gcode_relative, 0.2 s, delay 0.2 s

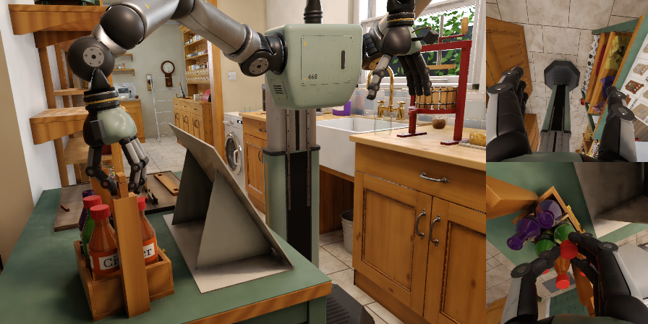R 481 -694 1037, 4 11 -99, 35 93 12, 24, tips 0 -18 144, 23 11 147, 0 23 150, -23 11 147. L 484 -42 1176, 0 0 -100, 0 -100 0, 126, tips 0 76 145, 23 -74 147, 0 -74 147, -23 -74 147. Base. Camera 1169 -717 1227, -91 35 -23, 37 93 -5

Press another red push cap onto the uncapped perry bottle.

T1 G91 G1 X-0.3 Y0.0 Z-2.8 A0.0 B0.0 C0.0 S8.3
T2 G91 G1 X-0.5 Y-0.1 Z0.2
